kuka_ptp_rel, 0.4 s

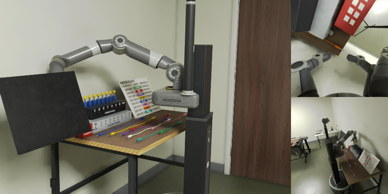R joints -10 60 35 61 -56 81 -87, 692 326 143, 0 0 -100, -30 95 0, 45, tips 0 -37 162, 30 125 157, 0 31 160, -30 125 157. Torso joints 787. Base. Camera -516 1986 545, 36 -92 -16, -93 -37 1

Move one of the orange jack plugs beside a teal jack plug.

PTP_REL {A1 0.94, A2 1.34, A3 1.40, A4 -0.06, A5 -1.14, A6 -1.17, A7 -0.24}
GRIP(42.5)
SET_thumb({thumb_x 0.0, thumb_y -2.2, thumb_z 0.0})
SET_index({index_x 0.0, index_y 0.5, index_z 0.4})
SET_middle({middle_x 0.0, middle_y -0.9, middle_z 0.2})
SET_ring({ring_x 0.0, ring_y 0.2, ring_z -0.8})
SET_torso({t1 -0.9})
